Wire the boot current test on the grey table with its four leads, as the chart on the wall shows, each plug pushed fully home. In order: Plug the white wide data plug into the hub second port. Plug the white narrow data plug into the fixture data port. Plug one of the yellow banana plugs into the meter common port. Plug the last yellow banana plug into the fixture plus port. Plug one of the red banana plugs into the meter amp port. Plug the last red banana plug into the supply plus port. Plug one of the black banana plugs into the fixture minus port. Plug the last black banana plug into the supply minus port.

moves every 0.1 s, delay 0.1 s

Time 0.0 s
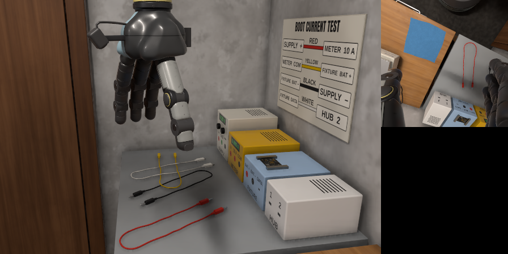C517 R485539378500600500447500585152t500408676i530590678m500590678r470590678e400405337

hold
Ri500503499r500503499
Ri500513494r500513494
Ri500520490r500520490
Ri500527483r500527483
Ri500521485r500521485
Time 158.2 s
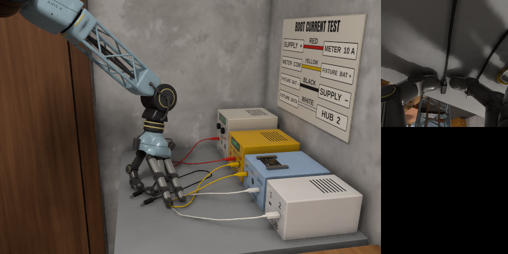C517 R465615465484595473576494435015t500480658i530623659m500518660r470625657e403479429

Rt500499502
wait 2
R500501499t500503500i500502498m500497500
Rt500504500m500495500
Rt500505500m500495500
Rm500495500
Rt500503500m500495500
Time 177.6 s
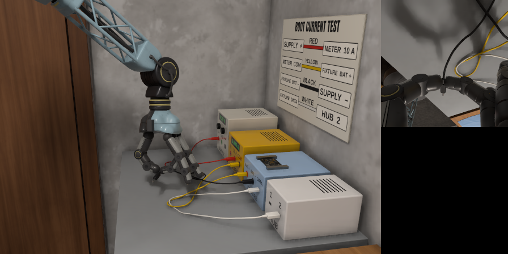C517 R479597463503598481597492476001t500485659i530606672m500509660r470595677e402463417

R511489523506473498500
R512490524505473498500
R514492526504473499500
R513495527504473499500
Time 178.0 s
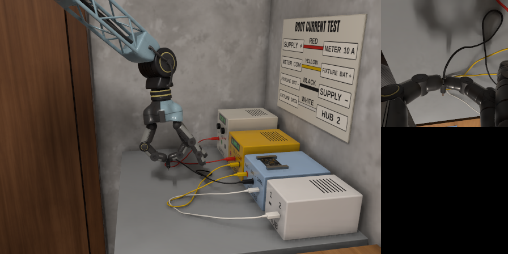C517 R484593472511599490599490511001t500485659i530606672m500509660r470595677e404462414

R513498527503473499500
R514499527502473499500
R514500530502473499500
R515503530501473499500
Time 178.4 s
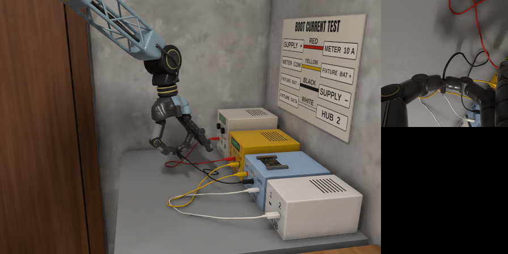C517 R491592486514599499583489554001t500485659i530606672m500509660r470595677e412467413

R516504531500473498500
R517507531500473497500
R517508533500474496500
R517508533500474495500
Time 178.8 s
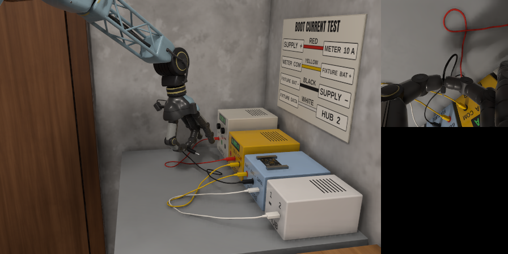C517 R497594498516599504558487580001t500485659i530606672m500509660r470595677e417475415

R515509534500474495500
R515510534500474494500t500511493
R515511533501474493500
R515513531501475493500
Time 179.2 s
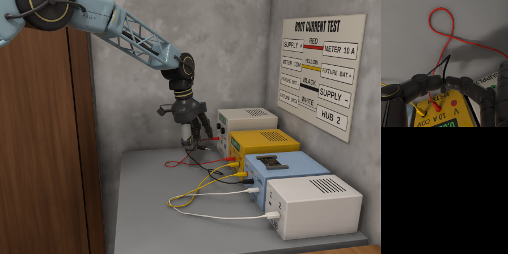C517 R505599514521597511517485597001t500485659i530606672m500509660r470595677e424491421

R514512527502477493500
R513511522502479494500
R511508515502484495500
R509506509502489496500
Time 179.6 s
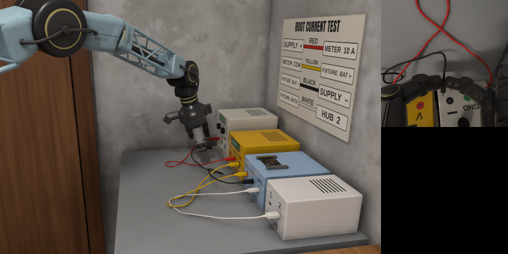C517 R510603523524595518488484598001t500485659i530606672m500509661r470595677e428500422

R504502505502494498500
hold
hold
R501500500
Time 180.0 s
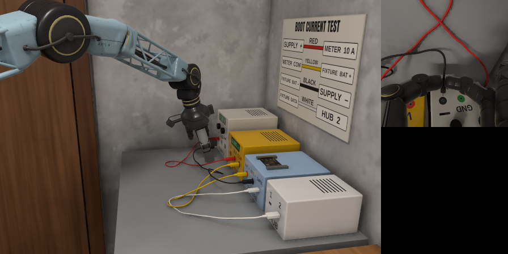C517 R512604525525594522480483596001t500485659i530606672m500509661r470595677e429502422

R503500500
R505500501500499500500
R506500501500498501500
R506500501
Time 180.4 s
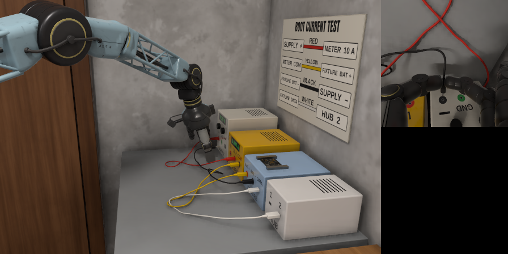C517 R513604526524594522478483596001t500485659i530606672m500509661r470595677e431505422

R506500501
R506500501
R506500501500499500500
R505499501
